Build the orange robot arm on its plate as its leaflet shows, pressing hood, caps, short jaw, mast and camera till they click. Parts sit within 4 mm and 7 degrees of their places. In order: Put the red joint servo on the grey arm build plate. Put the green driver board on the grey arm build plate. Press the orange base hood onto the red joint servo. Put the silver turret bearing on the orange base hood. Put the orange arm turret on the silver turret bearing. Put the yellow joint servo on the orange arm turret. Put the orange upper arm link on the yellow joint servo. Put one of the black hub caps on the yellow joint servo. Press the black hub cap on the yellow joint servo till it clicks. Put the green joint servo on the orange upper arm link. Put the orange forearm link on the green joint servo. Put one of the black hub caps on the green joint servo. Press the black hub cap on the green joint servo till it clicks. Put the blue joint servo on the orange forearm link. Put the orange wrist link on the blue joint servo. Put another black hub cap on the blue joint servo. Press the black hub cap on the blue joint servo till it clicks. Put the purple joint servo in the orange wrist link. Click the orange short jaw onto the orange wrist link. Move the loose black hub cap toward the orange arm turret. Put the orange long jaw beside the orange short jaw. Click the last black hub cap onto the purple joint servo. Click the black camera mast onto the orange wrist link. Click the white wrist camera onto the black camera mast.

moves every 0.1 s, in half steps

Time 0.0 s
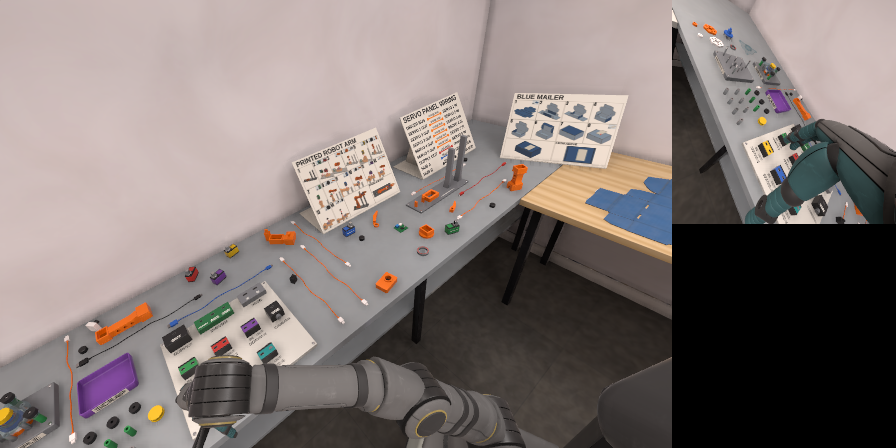C538 R426637304500600496413502550081t513490603i518589604m503589605e512637306

R501498502
hold
R501492502e500492500
R501482502e503480501
R501470502e503470501
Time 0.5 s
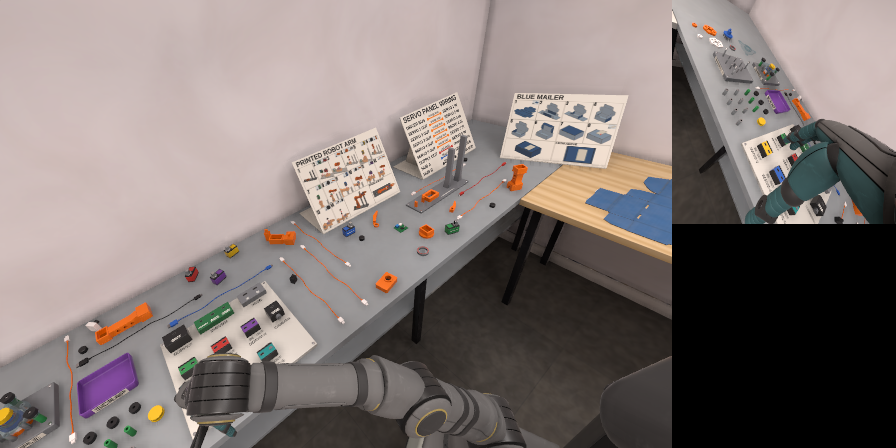C538 R426635304500600496413502550081t513490603i518589604m503589605e512636306

R501462502e500462500
R501454502e495460497
R499446503e485466492
R499440503e474474485
R499442503e479470486
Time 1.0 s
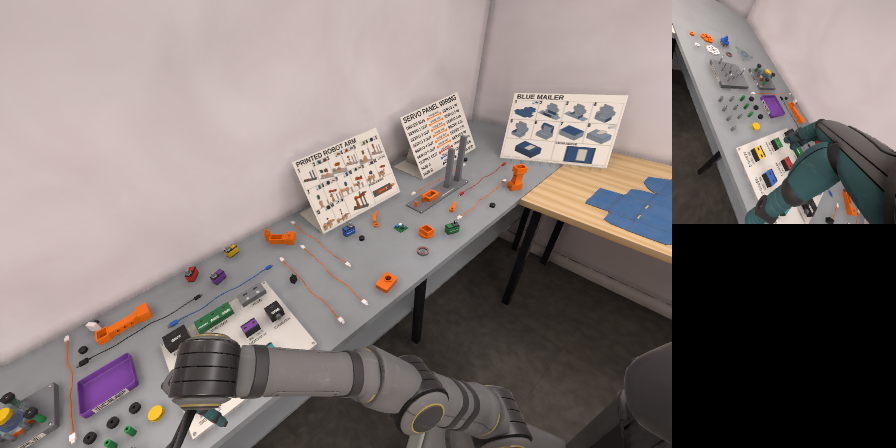C538 R426623304500600496413502550081t513490603i518589604m503589605e510628305

R501444502e486464490
R501448502e495454497
R501448502e500450500
R501448502e500450500
R501446502e497452499
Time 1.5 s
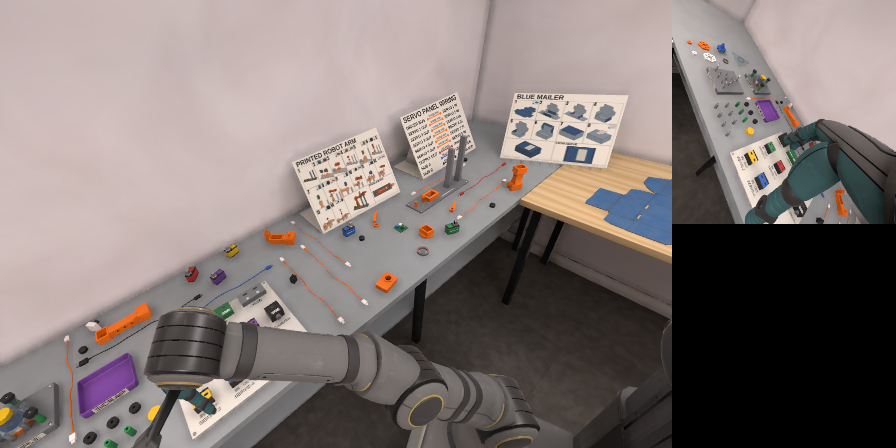C538 R426613304501600496413502550081t513490603i518589604m503589605e508618304

R501446502e497452499
R499450503e503446501
R501448502e502448499
R501448502e505444503
R501446502e500448500
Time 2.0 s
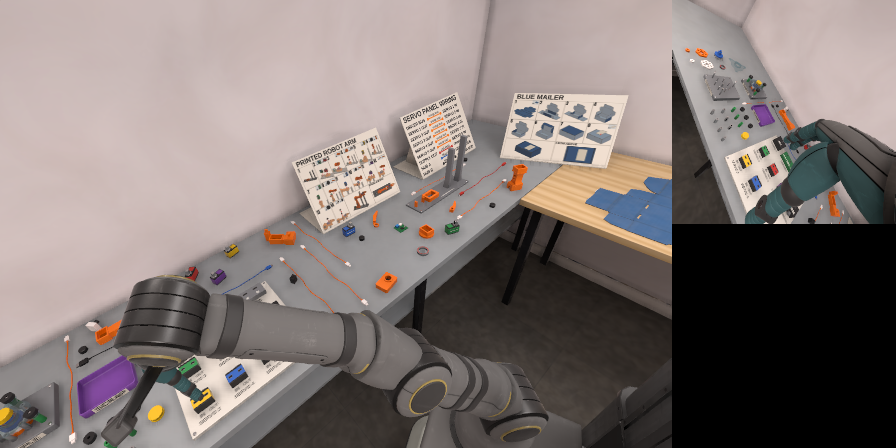C538 R426600303501600496413502550081t513490603i518589604m503589605e508606304

R501446502e498450501
R501448504e503446501
R499448504e497454499
R501446504e497452499
R501446502e497452497
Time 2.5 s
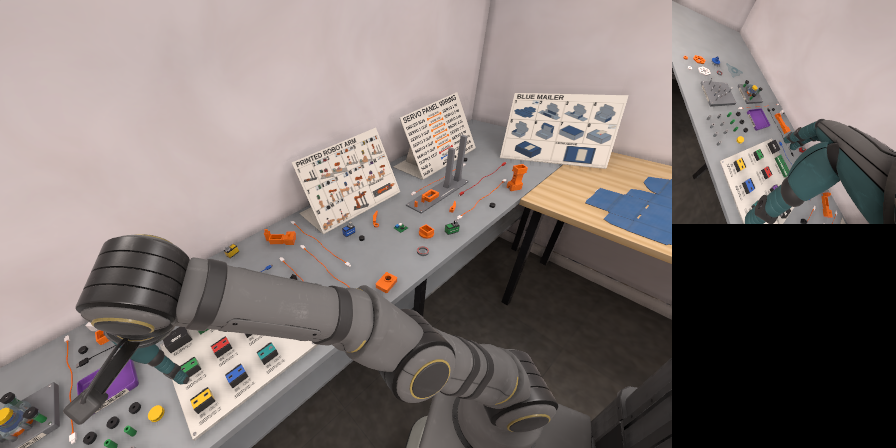C538 R426588303500600496413502550081t513490603i518589604m503589605e508595304

R501450502e508442504
R501450502e508442504
R501448502e500448500
R501446502e495454497
R501446502e495454497
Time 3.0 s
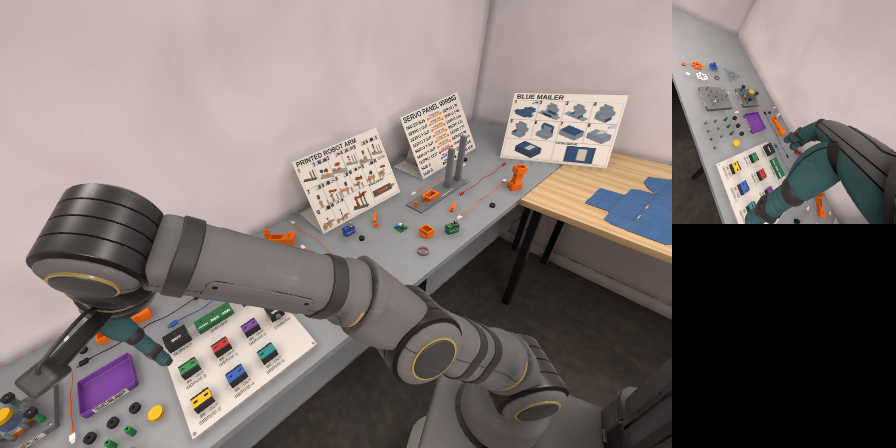C538 R426576303500600496413502550081t513490603i518589604m503589605e508583304

R501450502e505444503
R499450504e506444505
R501450504e503446501
R501448504e501450502
R501454502e516436510
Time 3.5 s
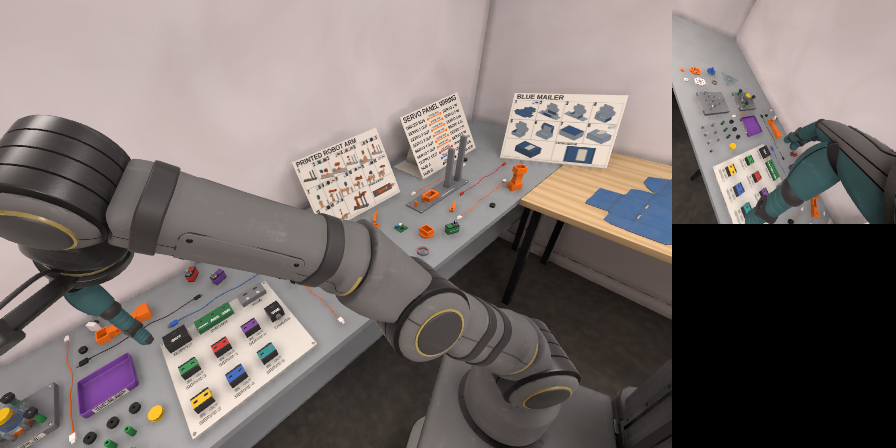C538 R426565304501600496413502550081t513490603i518589604m503589605e509571304

R501462502e529424518
R501474504e523442514
R501484504e511470507
hold
hold
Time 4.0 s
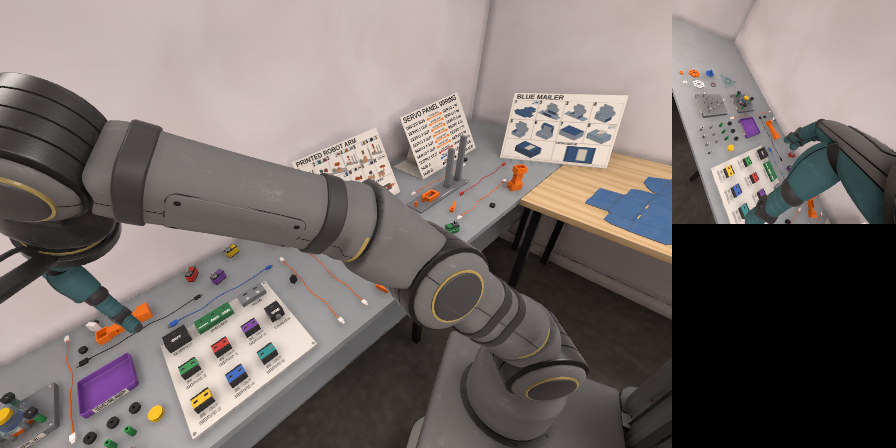C538 R426561304501600496413502550081t513490603i518589604m503589605e512561307

hold
hold
hold
Ri501500500
Ri502500500m501500500
Rm502500500
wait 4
R479530486504490499500t500502501i500495501m500498500
R455564470506480498500t500507501i500490501m500492500
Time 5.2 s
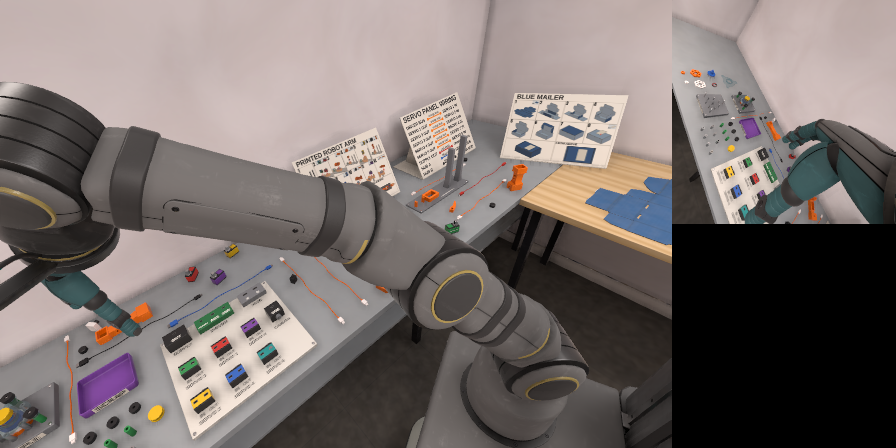C538 R424564302501600498412502547081t513490604i520586605m505588605e512561307

R443594457507474496500t500512501i500486501m500488500
R444602455505474496500t500512501i500488500m500488500
R450606455505472496500i500491500m500488500
R456610453503470497500t500506499i500496500m500495500
R466614452501466497500t500503498i500498500m500495500
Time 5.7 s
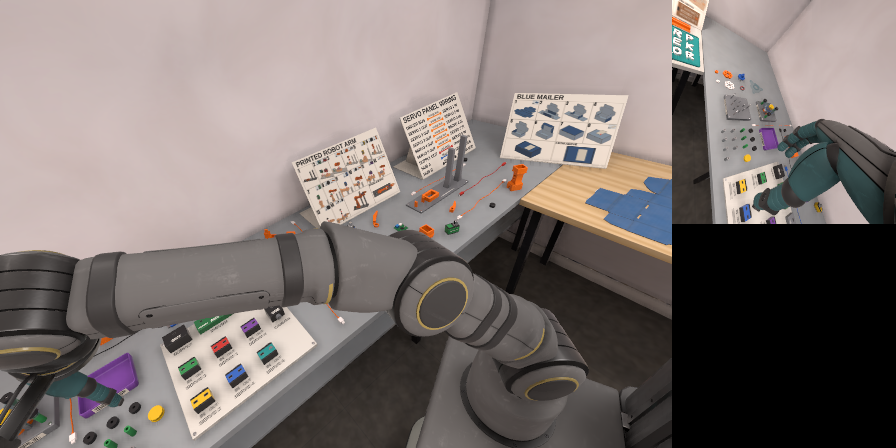C538 R413585293504600503404503529055t513504605i520571606m505573605e509563307

R478618450501464497500t500497500m500499500
R493618450499460498500t500505500i500495499m500493499
R503616449497456499500t500502500i500499500m500498500
R514616450496454499500t500501499
R521616452494456500500t500499499
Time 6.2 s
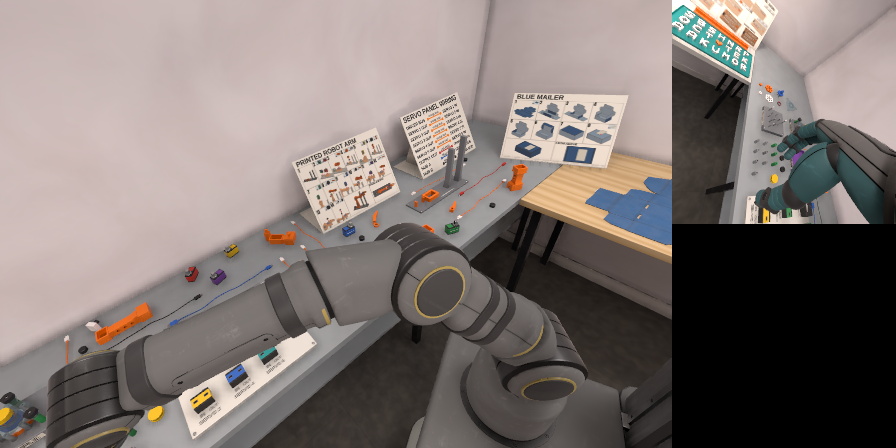C538 R411612280505600504400505498049t513507605i520569605m505569605e510563309

R525618452492458500500t500502500m500501500
R526616454490460501500
R521618454490460501500t500502500
R516610457490464503500
R510578470494476502500
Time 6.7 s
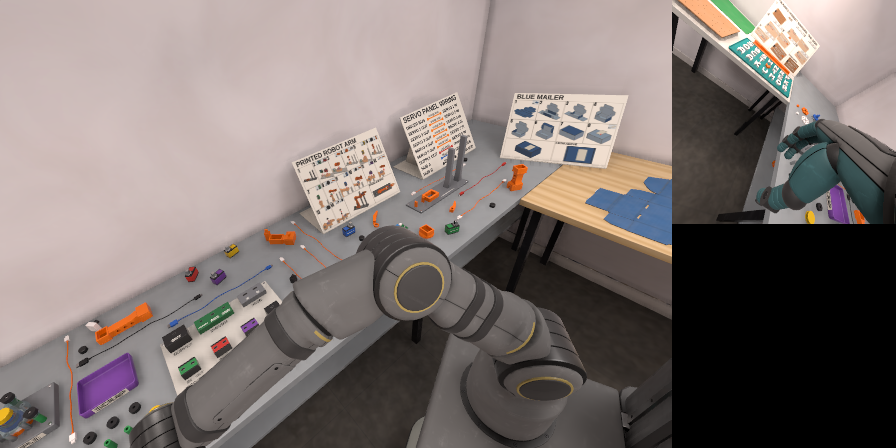C538 R416641268504600499407503464048t513509604i520570605m505570605e506566313

hold
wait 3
R501498502
hold
R501498504
hold
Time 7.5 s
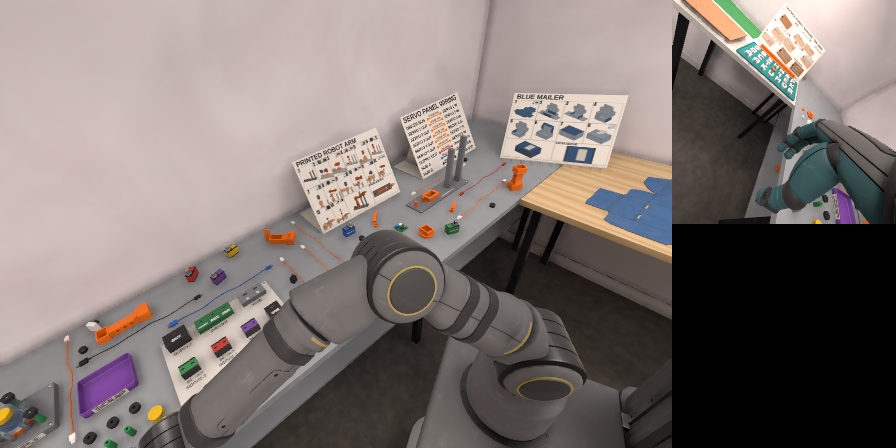C538 R416644267503600499408503462048t513509604i520570605m505570605e505568313

hold
hold
hold
R501498502 B504499498
B512496494
B521493489
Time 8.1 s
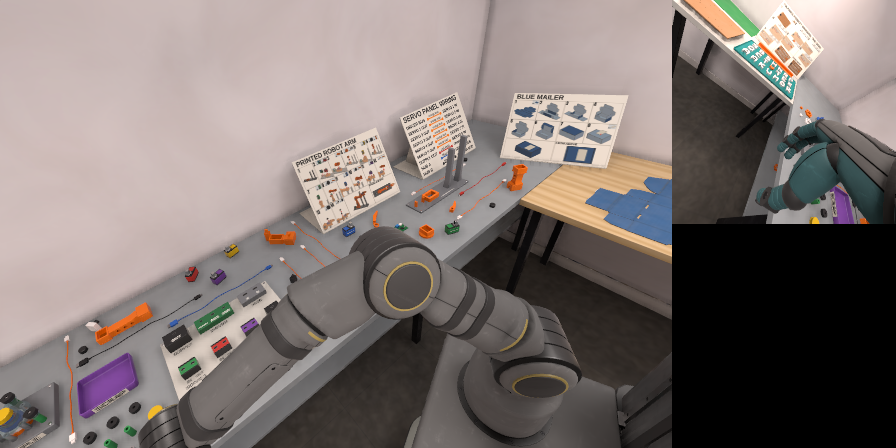C538 R415643269503600499407503463048t513509604i520570605m505570605e503568315

B530490485
B538487481
B545484477
B551481473
B557479470
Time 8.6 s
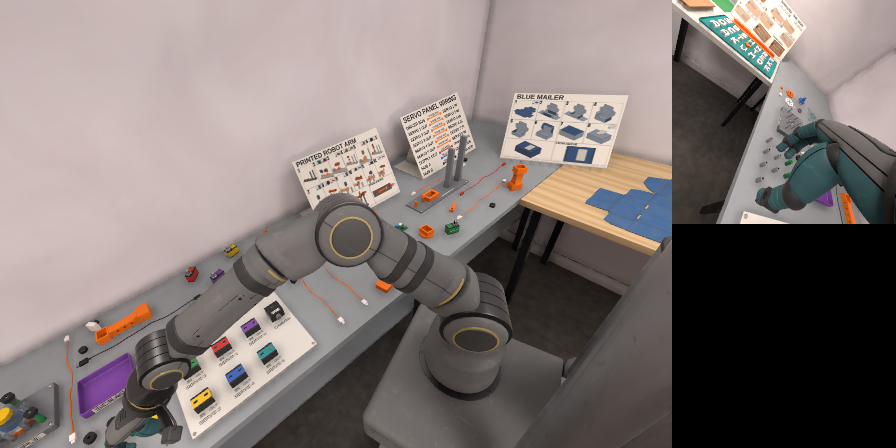C538 R396643301503600498404503470048t513509604i520570605m505570605e490568336

B562477468
B566476466
B569475465
B570475464
B570475464
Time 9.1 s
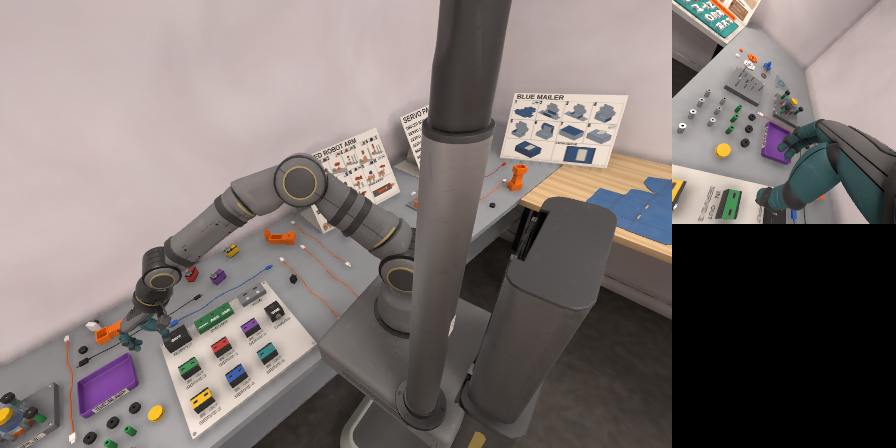C538 R376643345503600498402503481048t513509604i520570605m505570605e472568373

B568475464
B566476465
B563477467
B559479470
B553481472
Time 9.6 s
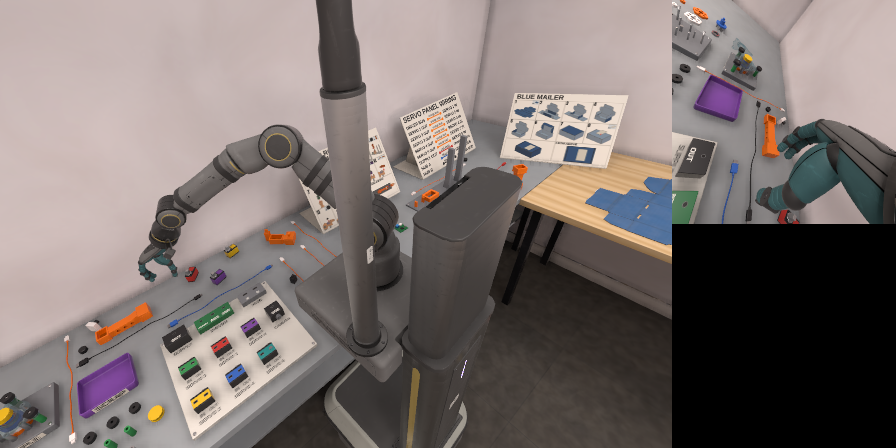C538 R358644399503600497400503494048t513509604i520570605m505570605e458568411

B547483475
B540486479
B532489484
B523492488
B514495493
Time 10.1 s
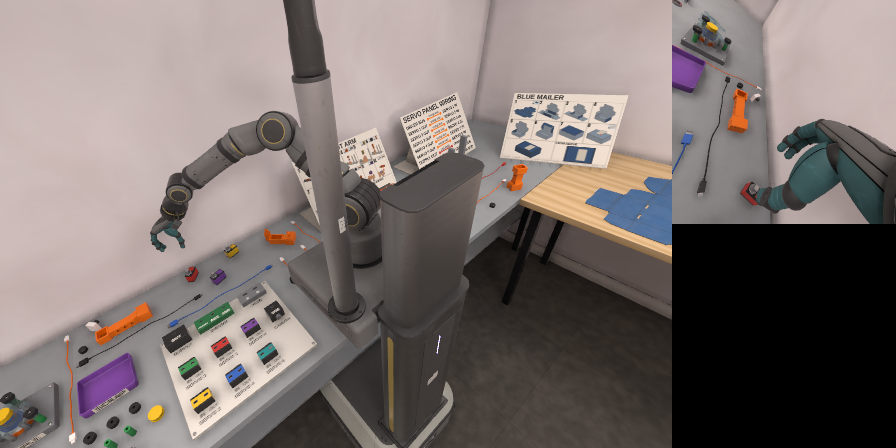C538 R353644426503600497400503500048t513509604i520570605m505570605e453568433

hold
hold
hold
hold
hold
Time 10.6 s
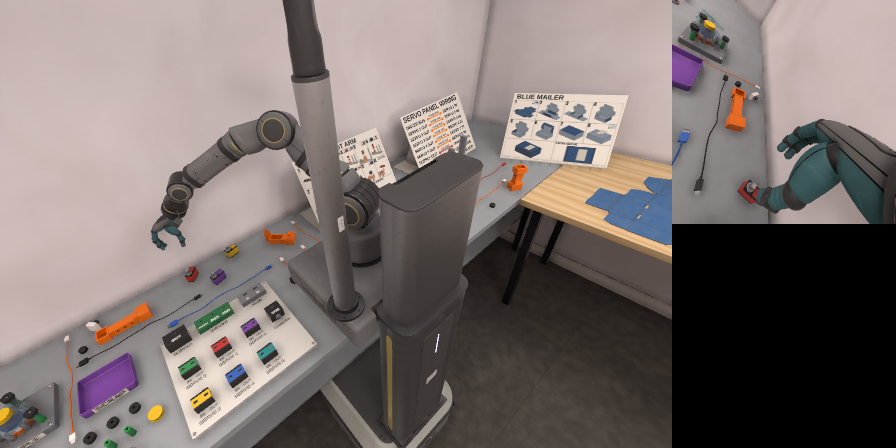C538 R353643426503600497400503501048t513509604i520570605m505570605e452568435

R488528516500498500500
R473558529501496497500
R467584542
R468590545
R475592548
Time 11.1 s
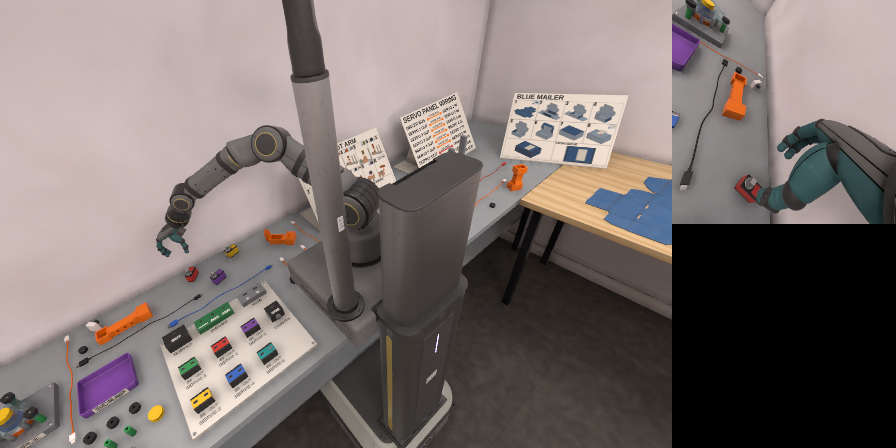C538 R347658433504600498400504499048t513509604i520570605m505570605e446578438

R477590549499502503500
R479578542
R481564533499504503500
R486548521
R491536511499502503500
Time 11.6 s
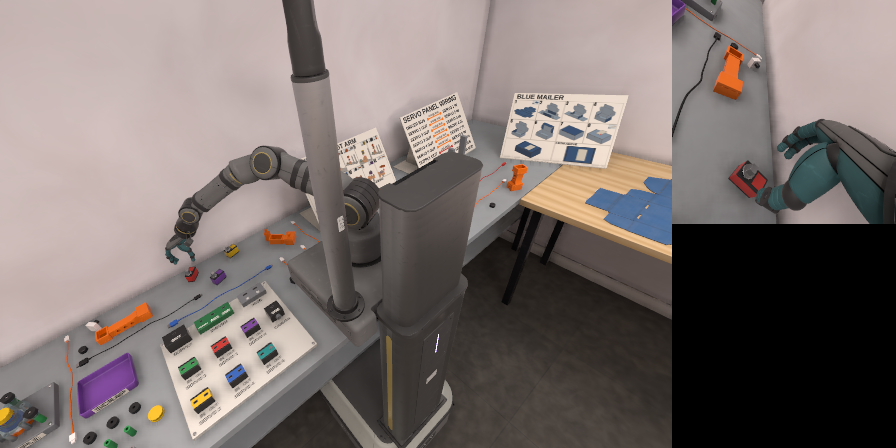C538 R342674441504600497400504501048t513509604i520570605m505570605e440592442

R497520503
hold
hold
hold
R501524502
R501548502
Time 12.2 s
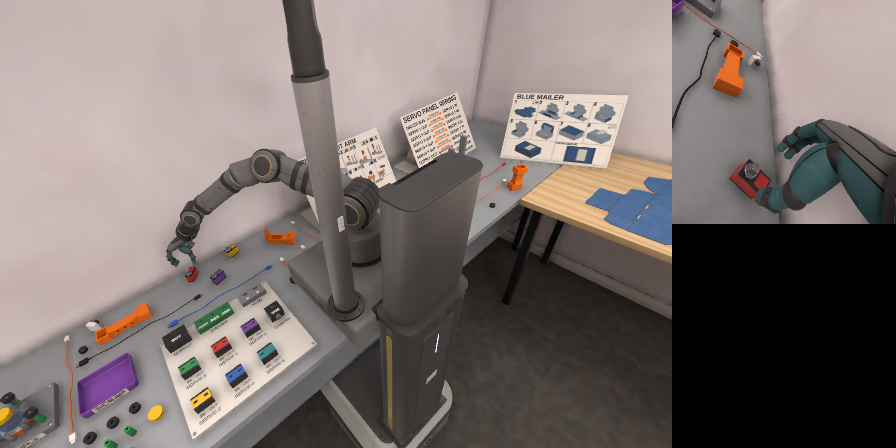C538 R342677441503600497400503501048t513509604i520570605m505570605e439595442

R501558502
R503548501
R503534503
R503526503
R501514502
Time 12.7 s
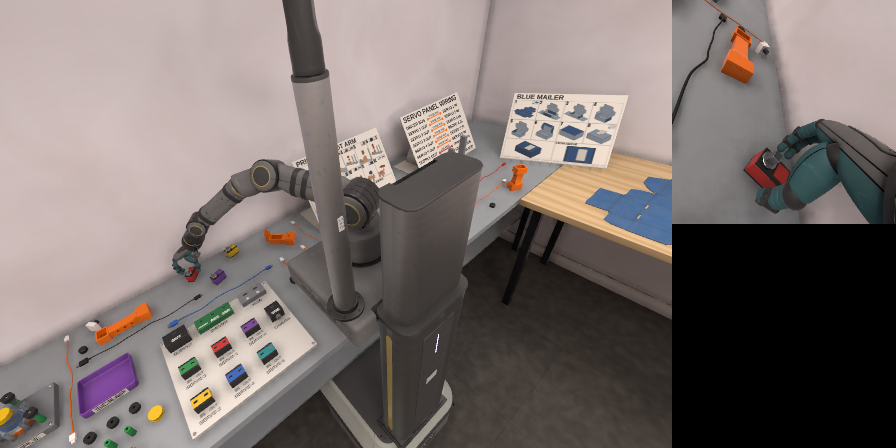C538 R342687441503600497400503501048t513509604i520570605m505570605e437602441

hold
hold
R503498501
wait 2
Rt500503500i500498500m500497500
Rt500505500i500495500m500495500
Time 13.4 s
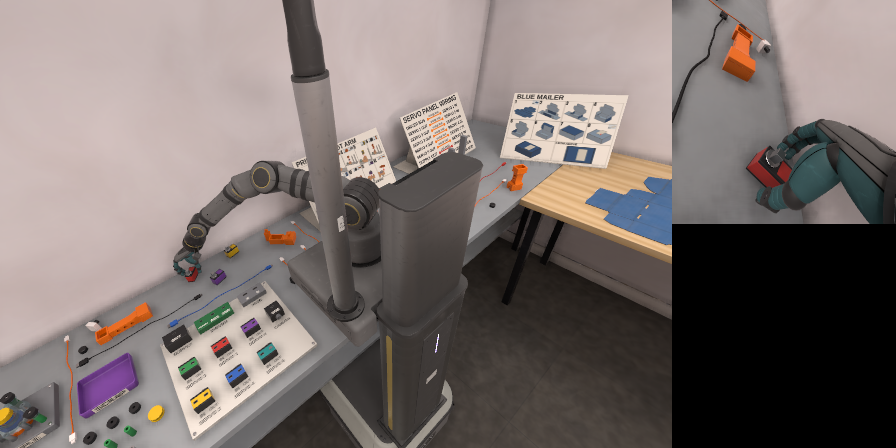C538 R342688441503600497400503501048t513509604i520569605m505569605e437603441

Rt500505500m500495500
Rt500505500i500495500m500495500
Rt500504500i500495500m500495500
Rt500504500i500495500m500495500
Rt500504500i500494500m500495500
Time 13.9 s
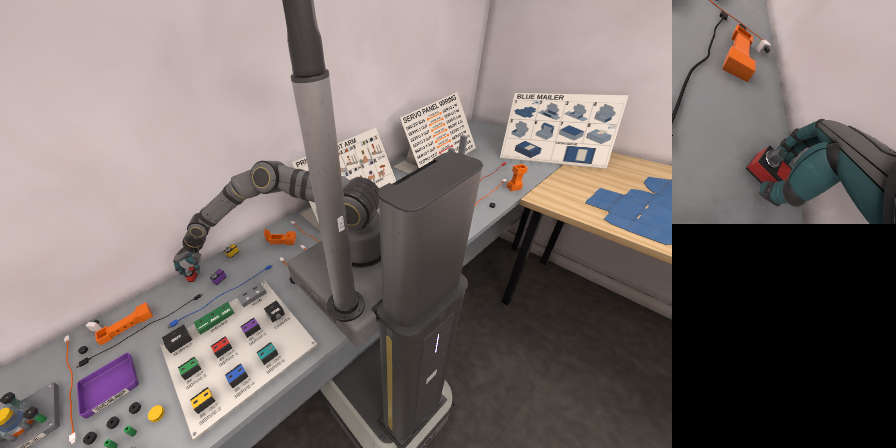C538 R342688441503600497400503501032t513516604i520561606m505561605e437603441

Rt500504500i500494500m500495500
Rt500504500i500494500m500495500
Rt499504500i500494500m500495500
Rt499504500i500494500m500495500
Rt500499500i500499500m500497500
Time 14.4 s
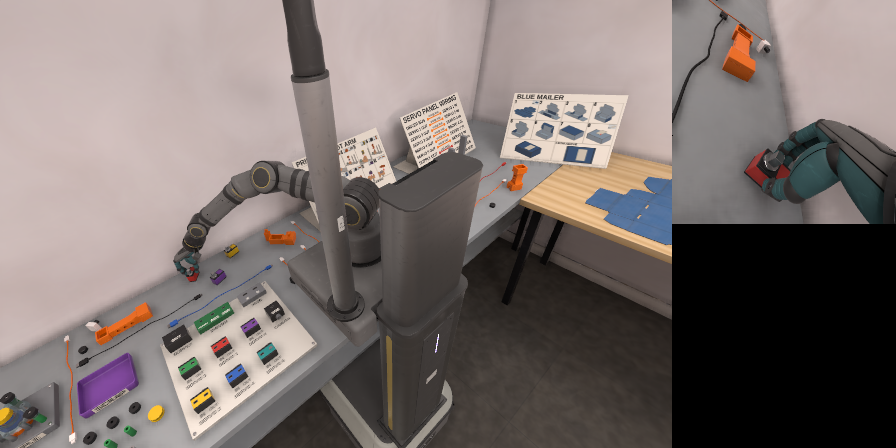C538 R342688441503600497400503501022t512519605i520554606m505554606e437603441

Rt501508498i500496498m500497498
Rt502516496i499493497m500494497
Rt502522493i499490496m500492496
hold
Rt502521494i498490497m499491497
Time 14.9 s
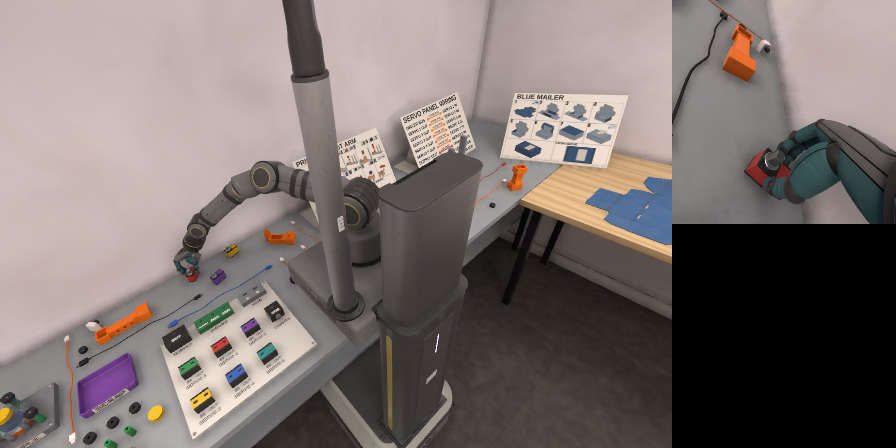C538 R342688441503600497400503501019t513521604i520553605m506554605e437603441

Rt502520494
Ri498489497
hold
R501496502
R500484500
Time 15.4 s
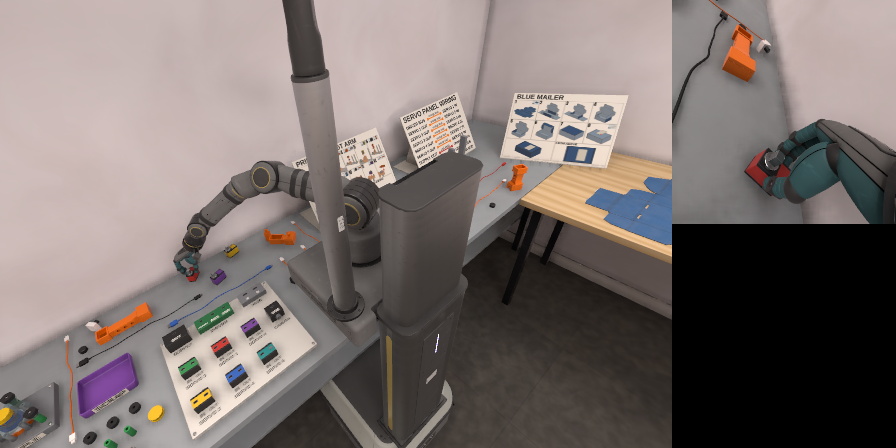C538 R342688441503600497400503501019t513521604i520553606m505554605e437603441

R501470502500502500500
R510454505497516497500
R523442514494530494500
R539428524491540492500
R551420530491542492500
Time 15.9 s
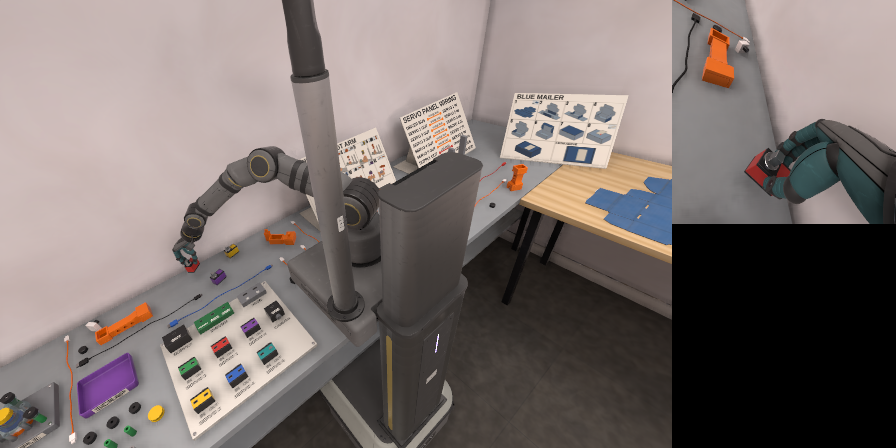C538 R346677444505600492402506519019t513521604i520553606m505554605e439592439

R563418535493544490500
R570420537493544490500
R573422540495544489500
R576424541495544489500
R580430542496544487500e552434486
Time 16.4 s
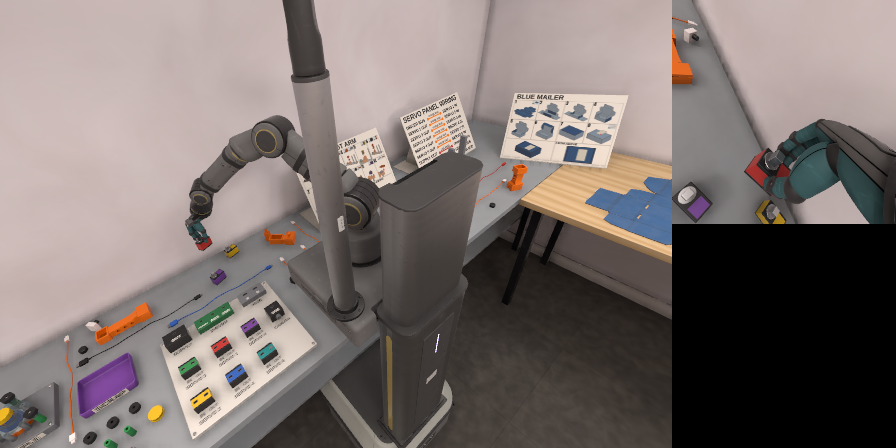C538 R362659452508599485415514550019t513521604i520553606m505554605e449571434

R584434543496542487500
R587440544498542486500
R584442543498544486500
R583446544498544486500
R582448542500544487500
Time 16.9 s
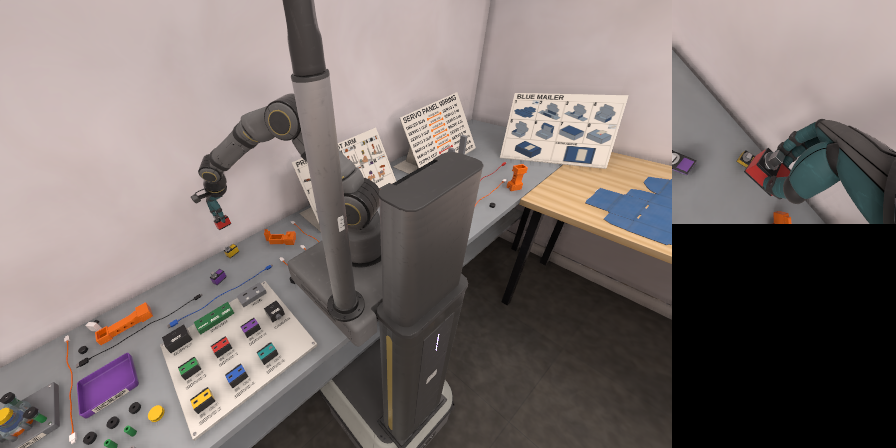C538 R380647460510597480435522573019t513521604i520553606m505554605e461559430

R584454541500542487500
R584458541502542487500
R586466542502544485500
R586472542502544485500
R588478540502544485500
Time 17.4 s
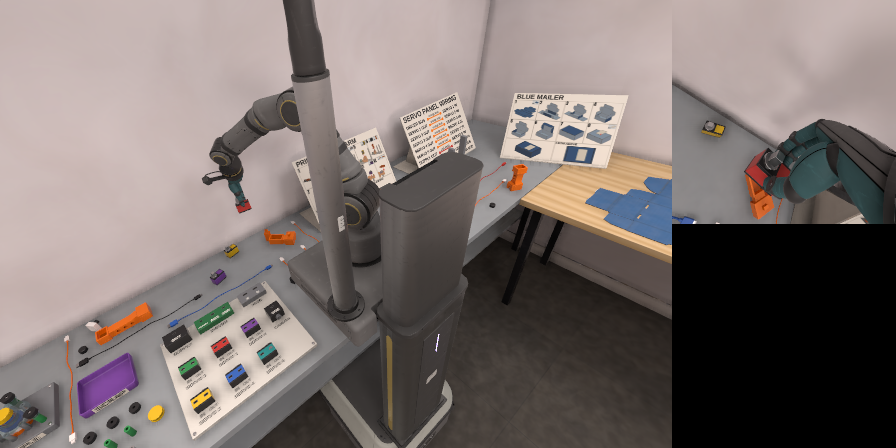C538 R401638470512596476469526591019t513521604i520553606m505554605e470553427

R588480540502542487500
R588482540504542486500
R590484541504542486500
R590488541506544486500
R590492539506542486500
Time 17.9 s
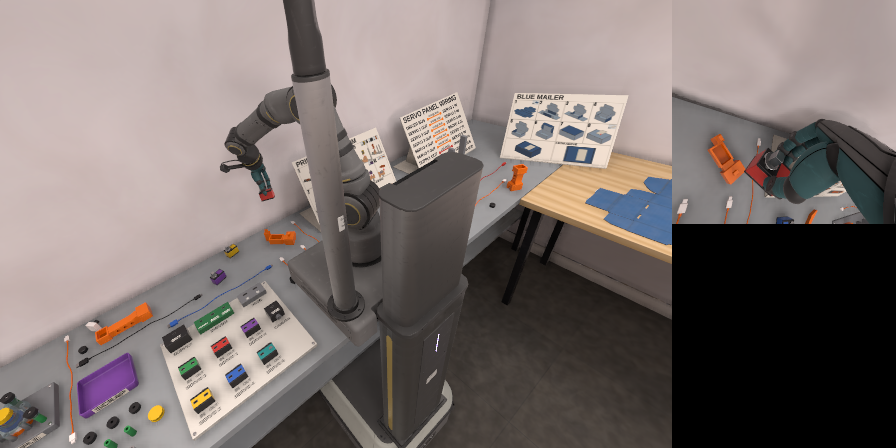C538 R422634478513596475504525597019t513521604i520553606m505554605e476550425

R587496536506542486500
R586496534507542487500
R587498532507544487500
R590502533507544487500
R590506533507542489500
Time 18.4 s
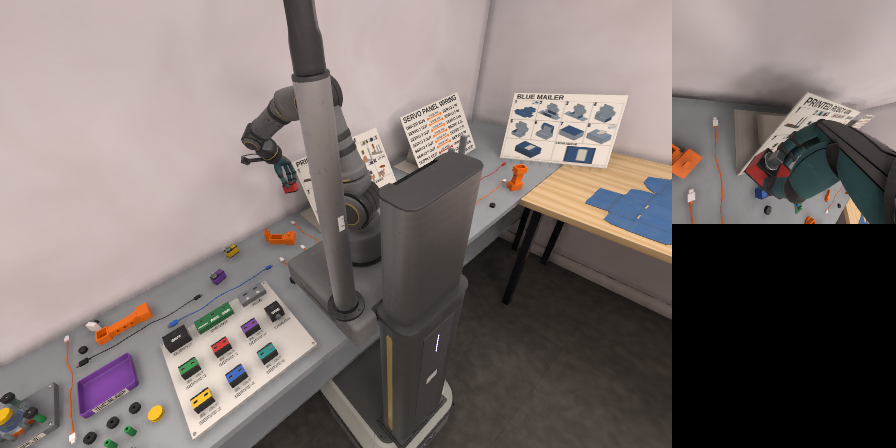C538 R442634485514596475538518591019t513521604i520553606m505554605e479549425

R592510532507542489500
R591510530509542489500
R591512530509542489500
R591514530509542489500
R593514530509542489500
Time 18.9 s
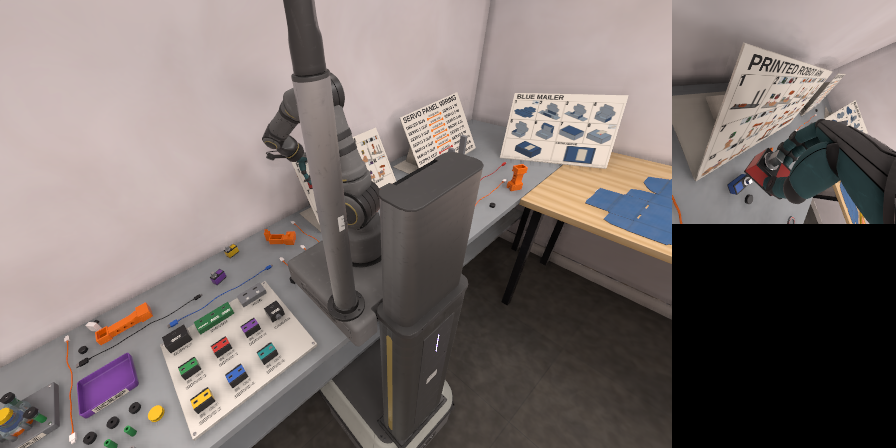C538 R463637491513596477567508574019t513521604i520553606m505554605e481550427

R593514530510544491500
R592516532510544491500
R592520532510542493500
R589522531510542493500
R589524529510542493500
